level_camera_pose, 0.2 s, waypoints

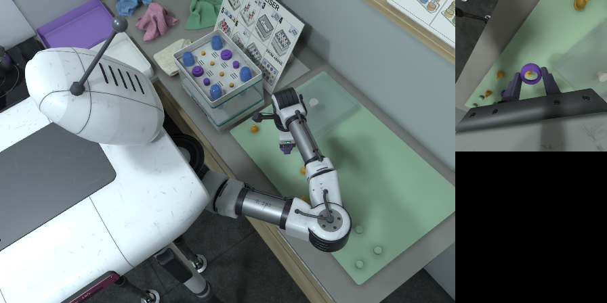R 48 1108 651, 1 100 0, 0 0 100, 41. Base. Camera 1261, -11 86 50, 99 12 0
R512777413501600500500500600041 B500500500

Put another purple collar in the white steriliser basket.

R507772425500600500500500600031
